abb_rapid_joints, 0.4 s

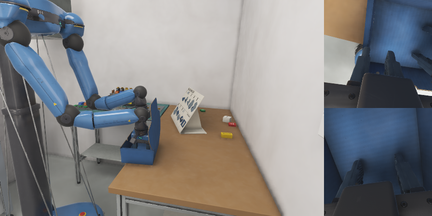R joints -19 21 73 14 -91 -66, 531 -2 19, -2 25 -97, 100 -7 -4, 56. L joints -14 14 98 -1 -107 12, 518 108 93, 8 0 -100, -4 -100 0, 28. Torso joints 758. Base. Camera 706 -943 507, -8 96 -25, 100 9 3
T_ROB_R: MoveAbsJ [-19.2,21.0,73.5,13.8,-90.9,-65.8], vmax, fine, tool0;
T_ROB_R: g_MoveTo 56.4;
T_ROB_L: MoveAbsJ [-14.3,14.3,97.8,-1.1,-107.4,11.9], vmax, fine, tool0;
T_ROB_L: g_MoveTo 28.3;
Set_torso [758.4];
Set_base [0.0,0.0,0.0];

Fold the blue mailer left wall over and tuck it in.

T_ROB_R: MoveAbsJ [-18.7,23.9,68.5,14.2,-89.8,-66.6], vmax, fine, tool0;
T_ROB_L: MoveAbsJ [-12.5,17.2,104.3,-1.5,-111.0,14.1], vmax, fine, tool0;
T_ROB_L: g_MoveTo 35.3;
Set_base [0.1,0.1,0.0];
